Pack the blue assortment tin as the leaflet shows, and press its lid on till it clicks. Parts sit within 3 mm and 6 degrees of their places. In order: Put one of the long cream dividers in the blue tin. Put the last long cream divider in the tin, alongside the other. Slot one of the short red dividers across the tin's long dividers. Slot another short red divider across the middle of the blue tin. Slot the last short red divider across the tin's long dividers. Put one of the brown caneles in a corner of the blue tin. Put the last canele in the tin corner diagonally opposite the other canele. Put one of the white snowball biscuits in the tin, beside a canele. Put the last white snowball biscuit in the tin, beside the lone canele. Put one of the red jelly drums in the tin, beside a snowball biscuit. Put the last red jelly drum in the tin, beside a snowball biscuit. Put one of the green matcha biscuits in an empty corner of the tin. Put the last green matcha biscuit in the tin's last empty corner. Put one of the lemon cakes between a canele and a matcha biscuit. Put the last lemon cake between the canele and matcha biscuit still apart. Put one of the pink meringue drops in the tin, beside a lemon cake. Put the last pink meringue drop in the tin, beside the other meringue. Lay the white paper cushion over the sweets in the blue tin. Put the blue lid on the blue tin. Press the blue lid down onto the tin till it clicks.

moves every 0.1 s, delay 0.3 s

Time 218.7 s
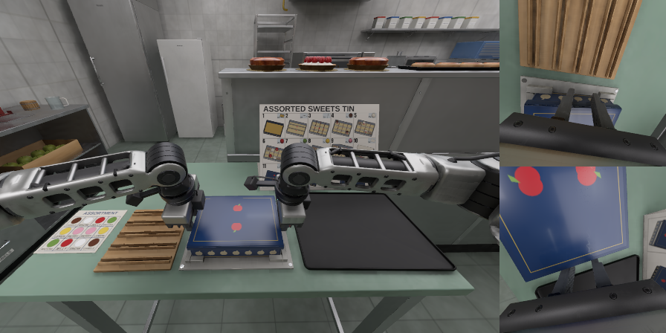C533 R516592330499597525499475597031e587539302 L457591329497597525498475597031e394540284

R494503500 L506503500
R495501500 L506500500
R495499500 L506498500
R495497500 L506497499
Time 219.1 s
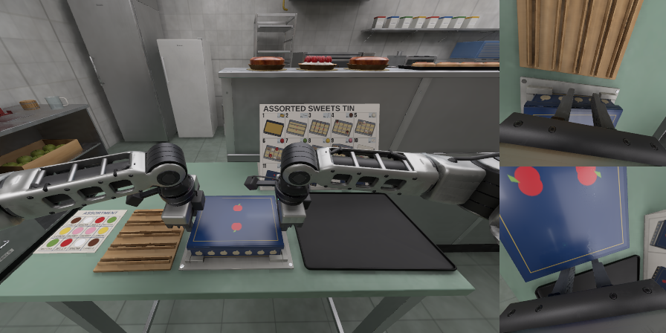C533 R516592330499597524499476597031e587539301 L457591329497597524499476597031e394540283

R495496500 L505496499
hold
hold
hold
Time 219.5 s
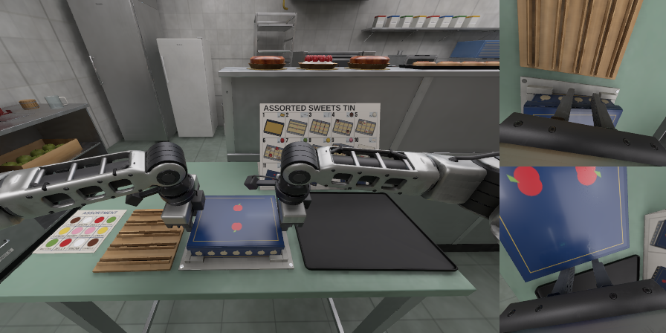C533 R516591330500597524498476597032e587539301 L458591328497597524499476597032e394540283

R495499499
R495500499 L505500500
L505501500
R495500500 L504501500
R500500500 L500500499
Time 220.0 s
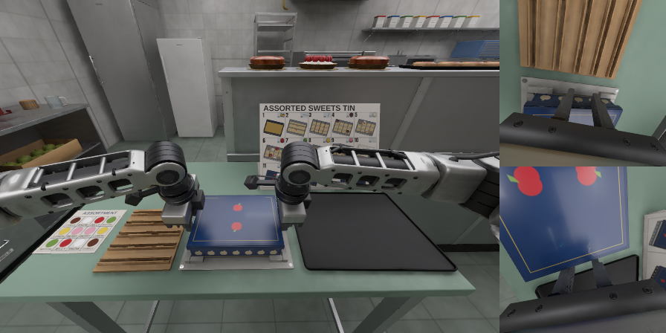C533 R516591330500597524498476597032e587538301 L457591329497597524499476597032e394540283

R505498500 L495498499
R509489499 L492489499
R510477498500500500540 L490477498500500500540
R513466492500500500540 L487465491500500500540e489479492
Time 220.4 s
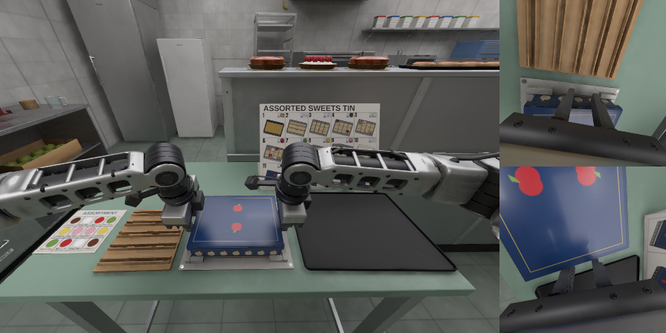C533 R517591330499597524498476597032e588539301 L457591328498597525499475597032e394540283

R516458486500500500540 L484458484500500500540
R518457481500500500540e516478488 L483456481500500500540e491489491
R517461481500500500538 L483461482
R513472486 L486473486e489482487
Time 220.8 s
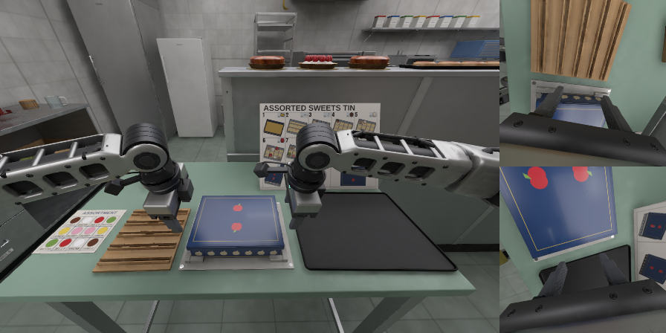C533 R522580327498597525499475597072e592535298 L452579326498597525499475597080e390535280

R508482491 L491482491
R504492496 L497491496
R501498499 L499498499
hold
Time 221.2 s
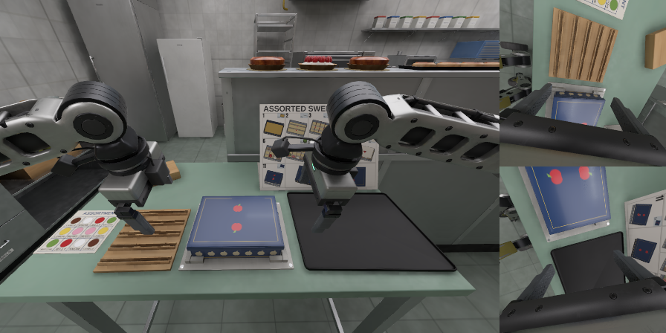C533 R528566321498597525499475597110e598527294 L446565319498597525499475597110e384529274

hold
hold
hold
hold
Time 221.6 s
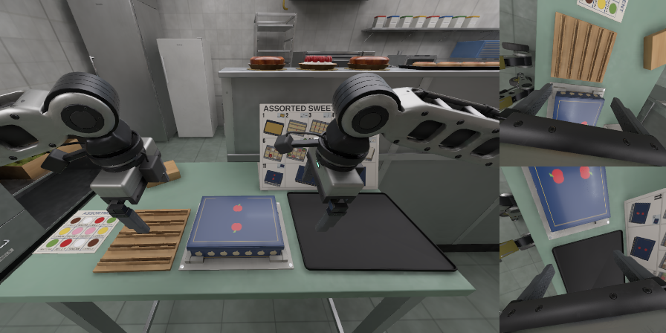C533 R529564320498597525499475597110e599526293 L445564318498597525499475597110e384527273

hold
hold
hold
hold
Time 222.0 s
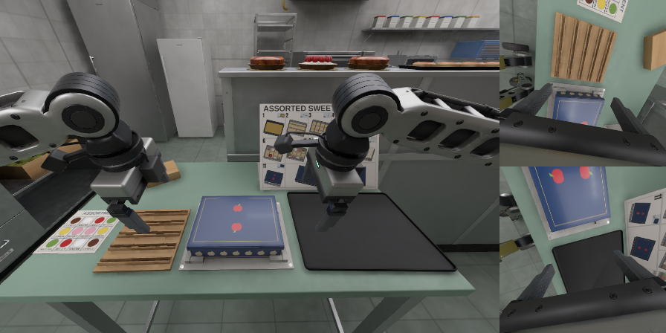C533 R529564320498597525499475597110e599526293 L445564318498597525499475597110e384527273

done
